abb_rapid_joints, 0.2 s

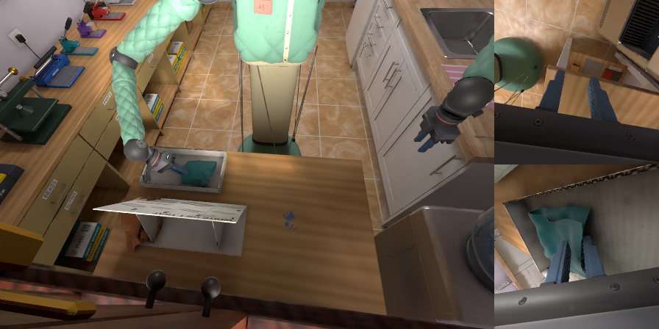R joints 2 58 -22 109 95 -67 -163, 576 -349 32, 0 69 -72, 0 -72 -69, 19. L joints 25 92 -40 128 82 -76 -50, 507 514 228, 0 0 -100, 100 3 0, 33. Torso joints 820. Base. Camera 1025 19 868, -52 -10 -85, -11 99 -5
T_ROB_R: MoveAbsJ [2.4,58.3,-22.0,108.7,95.4,-66.8,-163.4], vmax, fine, tool0;
T_ROB_R: g_MoveTo 18.5;
T_ROB_L: MoveAbsJ [24.8,92.3,-40.2,128.4,81.8,-76.5,-49.9], vmax, fine, tool0;
T_ROB_L: g_MoveTo 33.0;
Set_torso [820.3];
Set_base [0.0,0.0,0.0];

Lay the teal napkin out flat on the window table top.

T_ROB_R: MoveAbsJ [1.5,59.7,-20.6,108.0,97.4,-67.3,-165.1], vmax, fine, tool0;
